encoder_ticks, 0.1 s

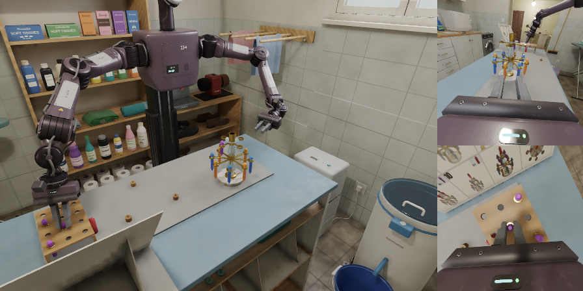R joints 90 60 -122 40 -47 20 106, 562 -669 929, 31 -13 -94, -40 -92 0, 14. L joints 71 62 -114 82 21 52 -109, 536 188 976, 25 -95 -17, -97 -25 0, 25. Torso joints 790. Base. Camera 1290 -660 1521, -68 54 -49, 62 79 1
3073,2733,660,2505,1515,2274,3255,14,2850,2756,751,2986,2288,2642,804,25,790,0,0,2048

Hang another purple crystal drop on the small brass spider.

3099,2742,660,2516,1493,2266,3243,7,2850,2756,751,2986,2288,2643,804,25,790,0,0,2048
